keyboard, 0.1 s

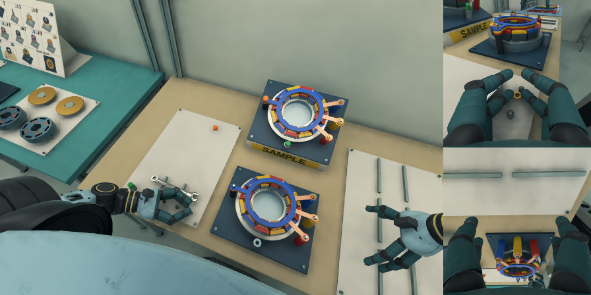R 381 543 98, -24 97 10, -38 0 -92, 112, tips 19 -66 132, 19 66 131, -19 66 131, -19 -66 131. L -108 613 192, 94 34 0, 0 0 -100, 11, tips 19 13 131, 19 -13 131, -19 -13 131, -19 14 131. Base. Camera 1530, 0 83 55, 100 0 0

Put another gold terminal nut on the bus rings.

L> a1 r1
